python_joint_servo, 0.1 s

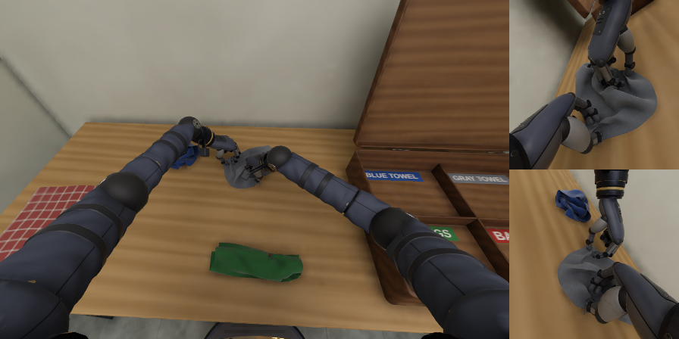R joints 47 16 -62 77 34 -55 22, 608 0 14, 2 1 -100, 84 53 3, 13, tips 16 34 122, 23 62 124, 6 62 123, -10 40 61, -21 40 55. L joints 60 10 -51 31 83 -60 -66, 685 102 14, 1 -2 -100, -38 92 -2, 12, tips 16 -35 122, 23 -61 124, 6 -62 124, -9 -40 61, -21 -40 55. Torso joints 723. Base. Head 0 50. Camera 127 0 631, 64 0 -77, 0 -100 0
right.servo_j([0.820, 0.276, -1.079, 1.344, 0.587, -0.966, 0.377])
right.gripper.move(0.013)
right.move_thumb(0.016, 0.034, 0.122)
right.move_index(0.023, 0.062, 0.124)
right.move_middle(0.006, 0.062, 0.123)
right.move_ring(-0.010, 0.040, 0.061)
right.move_little(-0.021, 0.040, 0.055)
left.servo_j([1.051, 0.182, -0.894, 0.549, 1.449, -1.048, -1.145])
left.gripper.move(0.012)
left.move_thumb(0.016, -0.035, 0.122)
left.move_index(0.023, -0.061, 0.124)
left.move_middle(0.006, -0.062, 0.124)
left.move_ring(-0.009, -0.040, 0.061)
left.move_little(-0.021, -0.040, 0.055)
torso.move(0.723)
base.move(0.000, 0.000, 0.000)
head.move(0.000, 0.872)

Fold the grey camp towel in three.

right.servo_j([0.822, 0.272, -1.079, 1.333, 0.589, -0.962, 0.373])
right.gripper.move(0.006)
right.move_thumb(0.016, 0.038, 0.122)
right.move_index(0.023, 0.058, 0.124)
right.move_middle(0.006, 0.058, 0.123)
right.move_ring(-0.010, 0.041, 0.058)
right.move_little(-0.021, 0.040, 0.053)
left.servo_j([1.054, 0.176, -0.892, 0.535, 1.451, -1.047, -1.153])
left.gripper.move(0.005)
left.move_thumb(0.016, -0.039, 0.122)
left.move_index(0.023, -0.058, 0.124)
left.move_middle(0.006, -0.058, 0.124)
left.move_ring(-0.009, -0.040, 0.058)
left.move_little(-0.021, -0.039, 0.053)
head.move(0.000, 0.875)
